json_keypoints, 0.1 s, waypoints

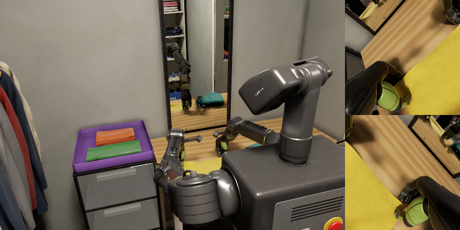R 692 -124 822, -14 -3 -99, 97 21 -14, 21, tips 15 29 124, 21 65 125, 4 64 125, -12 63 122, -28 66 110. L 681 103 820, -13 3 -99, -97 21 14, 26, tips 15 -25 125, 20 -66 125, 4 -67 126, -12 -65 122, -28 -66 109. Base. Camera -408 357 1580, 90 -19 -40, -23 -97 -6
{"right": {"points": [708.4, -120.9, 941.3, 672.3, -128.3, 825.3, 712.0, -119.9, 819.6], "thumb": [15.1, 28.8, 124.1], "index": [21.0, 65.0, 125.1], "middle": [3.7, 64.5, 125.1], "ring": [-12.5, 63.1, 121.5], "little": [-27.6, 65.8, 109.6]}, "left": {"points": [696.8, 100.0, 939.1, 658.1, 108.0, 823.4, 703.1, 98.3, 817.0], "thumb": [14.9, -25.2, 124.9], "index": [20.3, -66.2, 125.3], "middle": [3.8, -67.1, 125.7], "ring": [-12.4, -65.0, 121.6], "little": [-27.9, -66.0, 109.4]}, "base": [0.0, 0.0, 0.000]}

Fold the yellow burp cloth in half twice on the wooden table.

{"right": {"points": [711.4, -119.5, 941.7, 671.5, -128.0, 826.1, 719.8, -117.7, 819.4], "thumb": [15.1, 24.2, 124.0], "index": [20.8, 69.5, 124.9], "middle": [3.8, 69.8, 125.0], "ring": [-12.5, 69.6, 121.5], "little": [-27.4, 71.6, 109.6]}, "left": {"points": [699.4, 99.1, 939.5, 659.4, 107.2, 824.0, 707.7, 96.8, 817.3], "thumb": [14.8, -24.1, 124.0], "index": [21.2, -69.2, 125.3], "middle": [3.8, -69.6, 125.2], "ring": [-12.4, -69.7, 121.6], "little": [-27.6, -71.7, 109.2]}, "base": [0.0, -0.4, 0.000]}
